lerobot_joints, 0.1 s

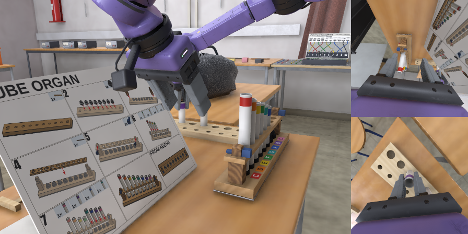R joints 86 19 53 42 90 64 36, 682 -278 82, 17 -10 -98, -51 -86 0, 24. L joints 111 76 53 126 -47 -62 -46, 380 180 216, -7 -57 -82, 99 -11 0, 62. Torso joints 814. Base. Camera 117 603 330, 54 -80 -27, -83 -55 -2
{"right_j1.pos": 85.5, "right_j2.pos": 19.3, "right_j3.pos": 53.2, "right_j4.pos": 41.8, "right_j5.pos": 89.8, "right_j6.pos": 64.1, "right_j7.pos": 35.9, "right_grip.pos": 26, "left_j1.pos": 110.6, "left_j2.pos": 76.0, "left_j3.pos": 52.9, "left_j4.pos": 126.0, "left_j5.pos": -47.4, "left_j6.pos": -61.7, "left_j7.pos": -45.6, "left_grip.pos": 66, "t1.pos": 814.4, "forward.pos": 0.0, "left.pos": 0.0, "turn_left.pos": 0.0}

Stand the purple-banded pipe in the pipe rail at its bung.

{"right_j1.pos": 87.3, "right_j2.pos": 20.4, "right_j3.pos": 52.9, "right_j4.pos": 44.4, "right_j5.pos": 89.3, "right_j6.pos": 64.6, "right_j7.pos": 36.8, "right_grip.pos": 0, "left_j1.pos": 110.6, "left_j2.pos": 76.0, "left_j3.pos": 52.9, "left_j4.pos": 126.0, "left_j5.pos": -47.4, "left_j6.pos": -61.7, "left_j7.pos": -45.5, "left_grip.pos": 66, "t1.pos": 814.4, "forward.pos": 0.0, "left.pos": 0.0, "turn_left.pos": 0.0}
